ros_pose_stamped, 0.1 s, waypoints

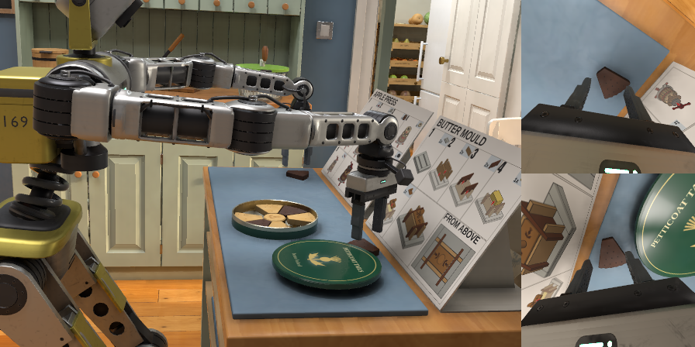R 605 -88 59, 0 0 -100, -77 -63 0, 60. L 539 461 60, 0 0 -100, 95 30 0, 60. Base. Camera 274 -1185 471, 10 96 -26, 100 -9 5
right_pose: {position: {x: 0.6046, y: -0.0882, z: 0.0588}, orientation: {x: -0.904, y: 0.427, z: 0.001, w: 0.000}}
right_gripper: {position: 0.0596}
left_pose: {position: {x: 0.5395, y: 0.4614, z: 0.0596}, orientation: {x: 0.593, y: 0.806, z: -0.001, w: 0.000}}
left_gripper: {position: 0.0597}
base: {forward: 0.0000, left: 0.0000, turn_left: 0.000}

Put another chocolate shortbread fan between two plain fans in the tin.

right_pose: {position: {x: 0.6048, y: -0.0980, z: 0.0602}, orientation: {x: -0.904, y: 0.428, z: 0.003, w: 0.000}}
left_pose: {position: {x: 0.5392, y: 0.4612, z: 0.0606}, orientation: {x: 0.596, y: 0.803, z: 0.001, w: 0.000}}
base: {forward: -0.0001, left: 0.0000, turn_left: 0.000}
